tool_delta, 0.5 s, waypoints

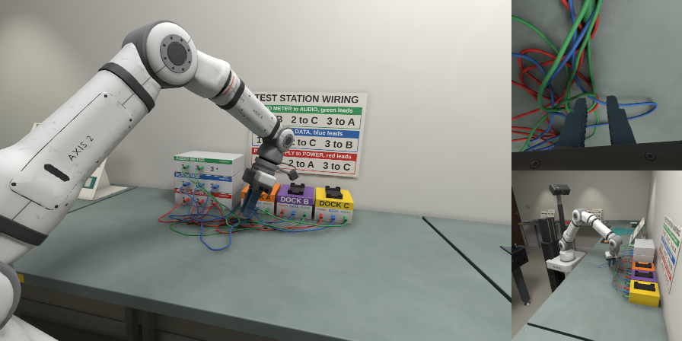R -18 258 700, -37 92 -11, 29 0 -96, 21. Base. Camera 324, 1 20 98, 100 -4 0

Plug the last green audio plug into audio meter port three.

R518510527500500500500 B500500500
